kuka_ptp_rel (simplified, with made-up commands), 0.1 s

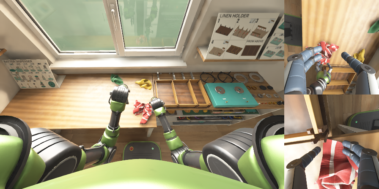R joints -20 -7 105 -16 -62 -155, 469 -106 803, 0 0 -100, -100 4 0, 56, tips 0 -37 145, 12 36 146, -12 36 146. L joints -23 -1 138 -22 -92 -160, 453 121 1025, 15 1 -99, 98 12 15, 50, tips 0 34 146, 12 -33 146, -12 -33 146. Torso joints 648. Base. Head 0 58. Camera 101 0 1639, 53 0 -85, 0 -100 0

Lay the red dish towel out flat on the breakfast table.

R: PTP_REL {A1 0.06, A2 0.03, A3 -0.35, A4 0.00, A5 0.31, A6 0.03}
R: GRIP(56.2)
L: PTP_REL {A1 0.02, A2 0.03, A3 -0.05, A4 0.01, A5 0.01, A6 -0.01}
L: GRIP(49.8)
